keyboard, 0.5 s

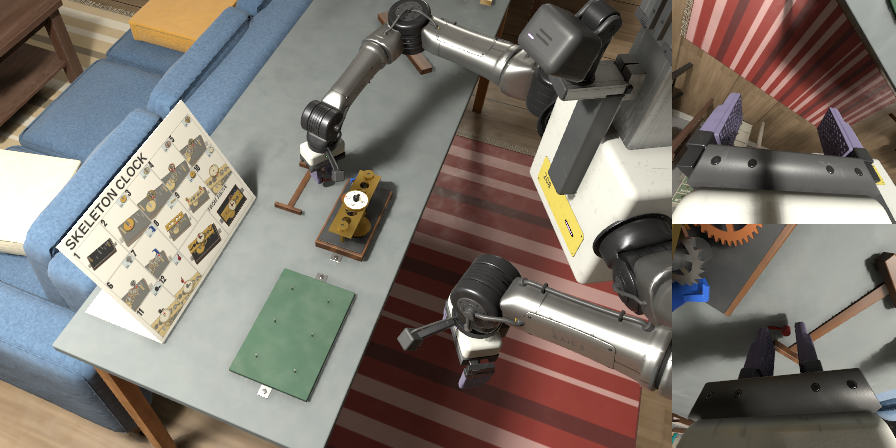R -28 1109 999, 0 100 0, -85 0 -53, 28. L 200 860 411, 0 100 0, -13 0 99, 94. Base. Camera 1946, 0 80 60, 100 0 0

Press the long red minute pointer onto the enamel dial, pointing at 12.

R> a2 f21 s2 k1 e5
